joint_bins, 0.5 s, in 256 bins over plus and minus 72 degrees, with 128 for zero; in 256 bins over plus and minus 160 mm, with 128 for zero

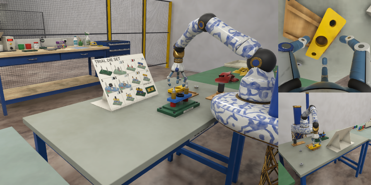R joints 7 55 -21 72 20 57 -31, 604 -180 63, -1 1 -100, 100 0 -1, 88, tips 0 -52 146, 45 26 146, -45 26 146. Torso joints 591. Base. Camera -200 1027 442, 66 -69 -30, -72 -70 1

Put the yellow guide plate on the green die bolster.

129 125 130 134 130 120 125 158 128 128 128 128 128 128 128 128 128 128 128 128 128
